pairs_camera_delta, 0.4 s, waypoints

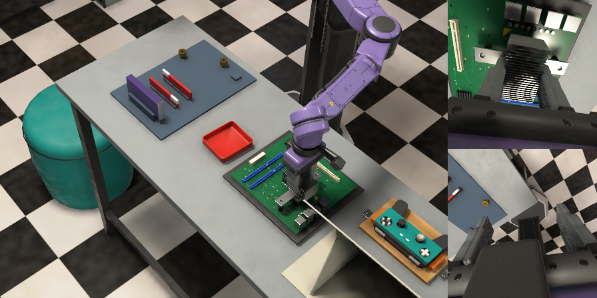R -255 -605 1807, 0 64 77, -27 -74 62, 94. L 189 76 1544, 0 64 76, -76 50 -42, 46. Base. Camera 1325, 0 -64 -76

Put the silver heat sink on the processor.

R: position x=+0 y=-1 z=+0 | L: position x=-1 y=+9 z=+11 rotation rx=-0.1 ry=-0.1 rz=+0.0 grip=-10 | base forward=+0 left=+0 turn_left=+0.0
